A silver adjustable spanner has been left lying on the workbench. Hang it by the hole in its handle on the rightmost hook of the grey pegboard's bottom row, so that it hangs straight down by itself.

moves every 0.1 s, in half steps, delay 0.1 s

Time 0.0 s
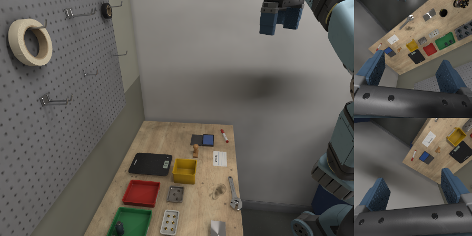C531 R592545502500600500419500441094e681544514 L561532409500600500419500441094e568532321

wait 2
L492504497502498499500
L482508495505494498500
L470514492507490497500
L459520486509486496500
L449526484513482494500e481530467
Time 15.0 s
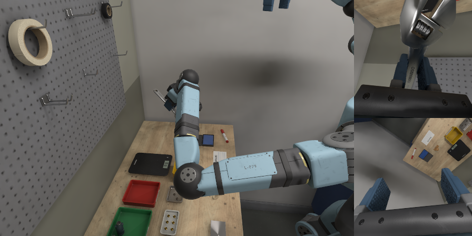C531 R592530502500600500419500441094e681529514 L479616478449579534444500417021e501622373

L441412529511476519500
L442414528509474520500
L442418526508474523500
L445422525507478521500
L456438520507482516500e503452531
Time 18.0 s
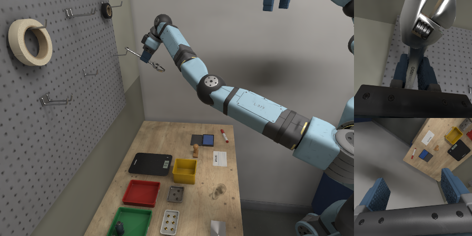C531 R592530502500600500419500441094e681529514 L455579513447584508484500401021e522581429

L496508502
L496508500
L494510501502500504500
L493512499503500507500
L491516500503500512500
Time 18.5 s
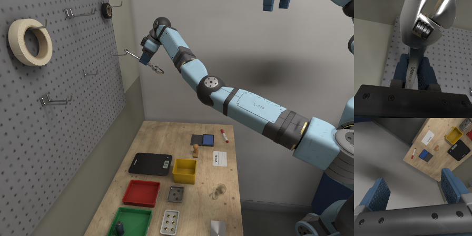C531 R592530502500600500419500441094e681529514 L453582514445583509484500401021e520583427

L488520503503500516500
L486518502502500519500
L487516501503500521500
L485516500504500524500
L485516500504502524500
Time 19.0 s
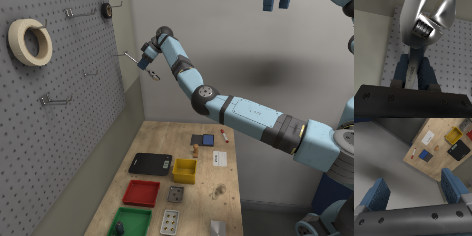C531 R592530502500600500419500441094e681529514 L449587514432572511485500401021e515590422

L483516501504502524500
L482514504505500526500e486506478
L480514505503500527500e489494476
L480510505503500525500e494492481
L477508504504500524500e495492485
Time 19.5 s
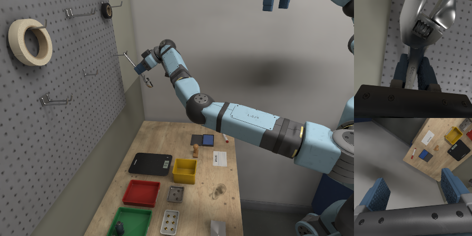C531 R592530502500600500419500441094e681529514 L444592515416552513484499401021e512592416

L476506504505500526500e497488488
L473508503504500529500e498490495
L473506503504500529500e499490498
L473504503506502528500e499490498
L475502503505502526500e501492502
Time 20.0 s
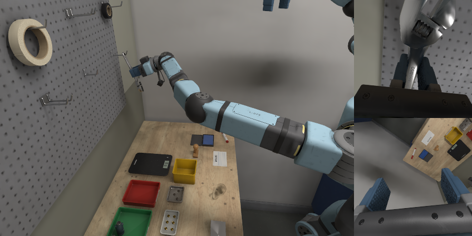C531 R592530502500600500419500441094e681529514 L436594516405528515484500401021e511589414

L475502503503500525500e506494508
L477500504504500523500e508490514
L479498503504500518500e508492514
L483498501502500514500e507496510
L487502501500500511500e507498510
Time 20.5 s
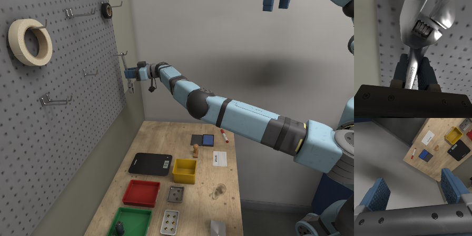C531 R592530502500600500419500441094e681529514 L429595517402507516484500401021e513587418

L491502500501500506500e504498509
L496502500502500504500e503496507
L497502499e503494503
Le502496504
hold
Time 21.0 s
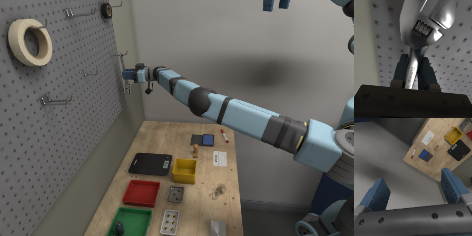C531 R592530502500600500419500441094e681529514 L427596517401502516484500401021e514586419

hold
hold
hold
L502498499500500500540
hold
L500498500
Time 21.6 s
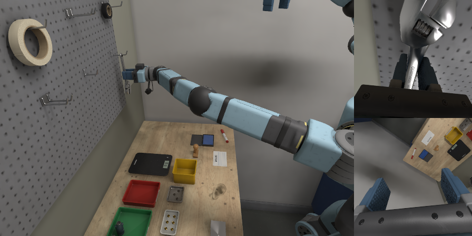C531 R592530502500600500419500441094e681529514 L427596517401503516484500401045e514586419

hold
L504502500
L523504498e496484486
L543506494e495468478
L568506489e491466471
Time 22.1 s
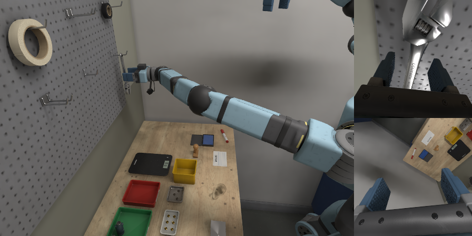C531 R592530502500600500419500441094e681529514 L432597517401502516484500401061e513583416

L586508486
L587508485
L581508486
L563506489
L544504496
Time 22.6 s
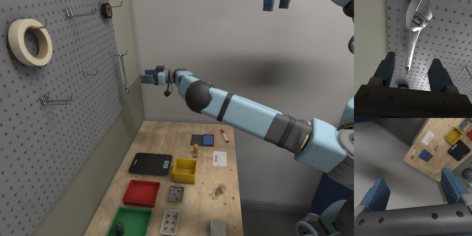C531 R592530502500600500419500441094e681529514 L454598513401502516484500401061e511577408

L522500499
hold
hold
L500502500
hold
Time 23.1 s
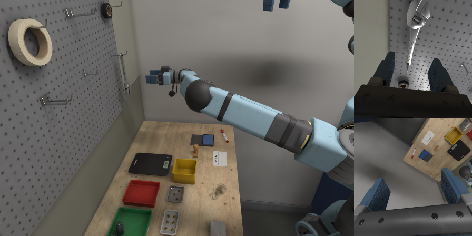C531 R592530502500600500419500441094e681529514 L457599513401503516484500401061e511576408

hold
hold
hold
hold
hold
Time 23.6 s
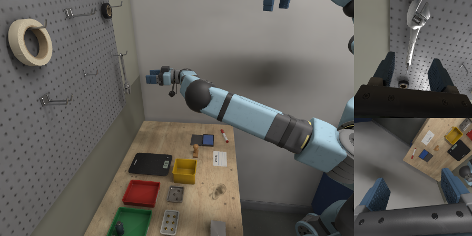C531 R592530502500600500419500441094e681529514 L457599513401502516484500401061e511576408

hold
hold
hold
hold
hold
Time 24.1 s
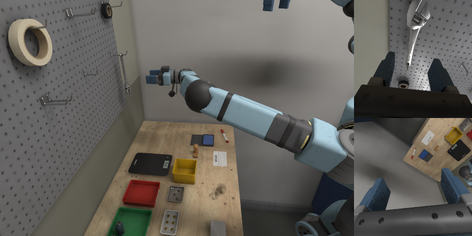C531 R592530502500600500419500441094e681529514 L457599513401502516484500401061e511576408

done
